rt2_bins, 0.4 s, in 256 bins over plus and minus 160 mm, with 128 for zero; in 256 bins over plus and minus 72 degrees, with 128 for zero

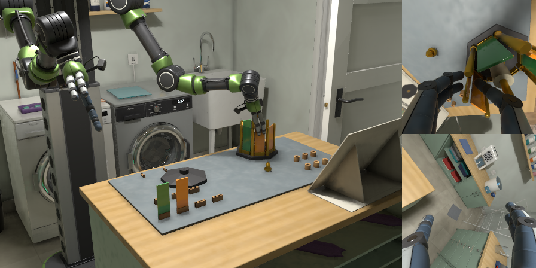R 845 -223 1294, 80 -4 -59, 53 -41 74, 126, tips 0 -75 146, 12 74 147, -12 74 147. L 503 613 987, 20 18 -96, -89 45 -10, 18, tips 0 18 145, 12 -17 147, -12 -17 146. Base. Camera 1840 -537 1573, -80 51 -32, 54 84 -2

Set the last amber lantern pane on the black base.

0 128 128 128 128 128 128 0 128 128 128 128 128 128 128 128 128 128 128 130 128 128 128 210 128 128 128 128 128 128 128 128 128 128 128 128
